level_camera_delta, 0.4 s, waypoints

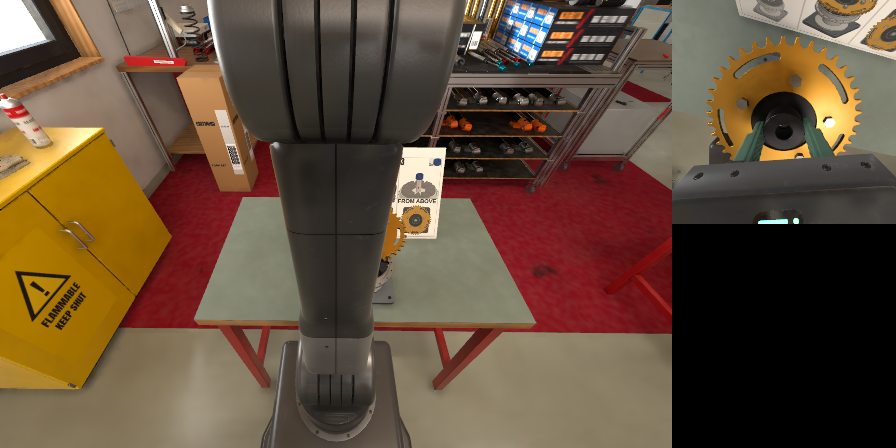R 71 463 462, 0 100 0, 95 0 31, 50. Base. Head 0 45. Camera 693, 0 71 71, 100 0 0

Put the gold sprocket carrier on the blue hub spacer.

R506505500500500500488 B500500500
